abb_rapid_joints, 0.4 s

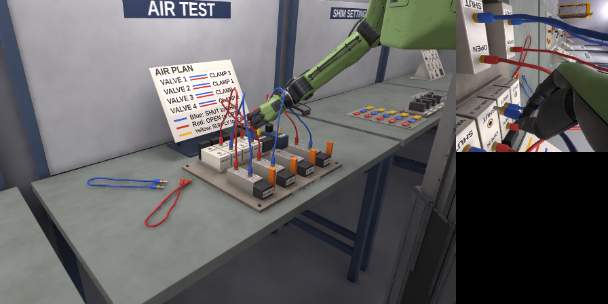R joints -40 61 89 19 -14, 363 -462 1005, 70 -34 -63, 44 90 0, 0, tips 20 38 124, 21 57 125, 6 33 91, -11 40 109. Torso joints 938. Base. Camera 387 609 1361, 5 -92 -39, -100 -6 0
MoveAbsJ [-40.5,60.7,89.4,18.7,-13.9], vmax, fine, tool0;
g_MoveTo 0.0;
Set_thumb [20.5,38.1,124.4];
Set_index [21.5,56.5,125.5];
Set_middle [5.6,33.2,91.2];
Set_ring [-10.8,40.4,109.4];
Set_torso [937.7];
Set_base [0.0,0.0,0.0];

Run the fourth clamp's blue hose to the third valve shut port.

MoveAbsJ [-36.9,58.1,88.6,15.4,-15.0], vmax, fine, tool0;
Set_thumb [20.8,44.0,122.8];
Set_index [20.9,49.6,123.0];
Set_middle [5.6,33.2,91.3];
Set_ring [-10.8,40.3,109.1];
